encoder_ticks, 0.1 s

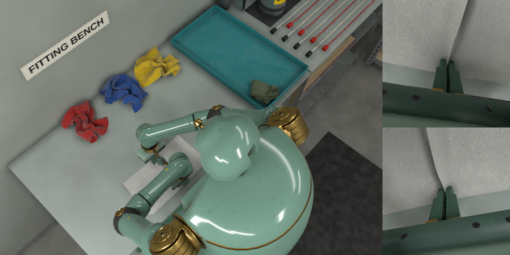R joints 54 2 -76 53 80 -90 -102, 476 4 774, -8 0 -100, 2 100 0, 3. L joints 48 9 -94 90 68 -99 116, 330 7 774, 7 0 -100, -2 -100 0, 2. Torso joints 396. Base. Camera -127 427 2330, 34 -36 -87, -73 -69 1
2657,2066,1188,2649,2961,1019,893,3,2592,2147,984,3067,2827,927,3370,2,396,0,0,2048

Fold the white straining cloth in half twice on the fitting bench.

2657,2059,1188,2639,2959,1025,886,2,2591,2146,983,3062,2829,928,3367,1,395,0,0,2048
